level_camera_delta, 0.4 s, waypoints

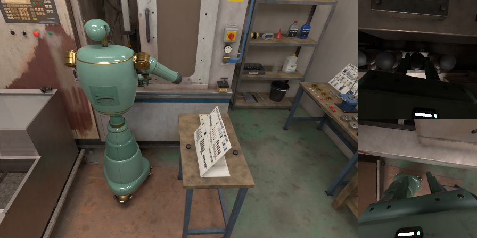R -279 955 1752, -14 94 32, 92 0 39, 46. L -438 958 1976, 5 94 35, 99 0 -13, 37. Base. Camera 1991, 2 61 80, 100 -3 0

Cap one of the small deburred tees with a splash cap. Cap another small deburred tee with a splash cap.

R500500500 L501506500500500500464 B500500500
